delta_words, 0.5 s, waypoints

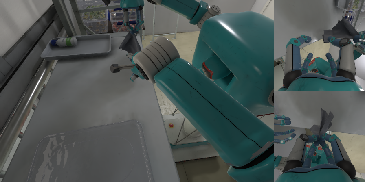R -15 231 505, 6 98 -20, 60 13 79, 3, tips 0 -9 121, 7 0 120, 0 7 120, -4 0 119. L 9 294 363, -12 66 74, -78 -52 34, 60, tips 0 37 124, 37 0 123, 0 -37 123, -37 0 123. Camera 1328, -1 77 64, 100 2 0

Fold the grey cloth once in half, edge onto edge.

R right 0 tipaway 0 close 3t500510494i484500490m500485491r512500493 L near 1 close 1t500500500i500500500m500500500r500500500
